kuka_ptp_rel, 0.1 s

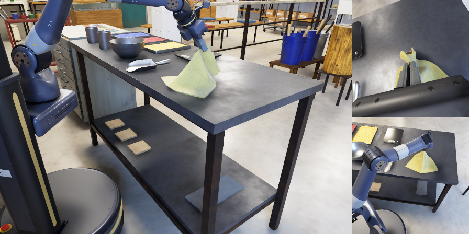R joints 89 45 51 28 59 -52, 166 -663 1018, 41 -43 -80, -72 -70 0, 5. Torso joints 426. Camera -834 -723 1234, 88 14 -46, 16 -99 0

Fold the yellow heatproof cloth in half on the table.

PTP_REL {A1 1.09, A2 -3.49, A3 3.48, A4 2.75, A5 -2.28, A6 -0.69}
GRIP(3.0)
